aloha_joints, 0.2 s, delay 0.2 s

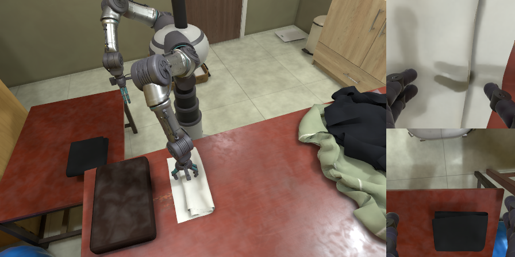R joints 129 -10 48 99 -44 -46 -15, 273 40 861, 0 0 -100, 0 100 0, 83, tips 0 -50 96, 8 49 97, -8 49 97. L joints 133 42 -56 106 53 -27 63, 125 473 778, 0 0 -100, 100 -7 0, 55, tips 0 34 96, 8 -33 97, -8 -33 97. Torso joints 258. Camera 167 888 1472, -14 -66 -74, -95 29 -8
[2.315, 0.729, -0.980, 1.844, 0.918, -0.473, 1.097, 0.66, 0.000, 0.034, 0.096, 0.008, -0.033, 0.097, -0.008, -0.033, 0.097, 2.255, -0.182, 0.844, 1.736, -0.776, -0.802, -0.260, 1.00, 0.000, -0.050, 0.096, 0.008, 0.049, 0.097, -0.008, 0.049, 0.097, 0.258]

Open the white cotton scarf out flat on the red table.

[2.270, 0.790, -0.914, 1.806, 0.927, -0.424, 1.088, 0.66, 0.000, 0.034, 0.096, 0.008, -0.033, 0.097, -0.008, -0.033, 0.097, 2.254, -0.182, 0.844, 1.736, -0.776, -0.802, -0.260, 1.00, 0.000, -0.050, 0.096, 0.008, 0.049, 0.097, -0.008, 0.049, 0.097, 0.258]
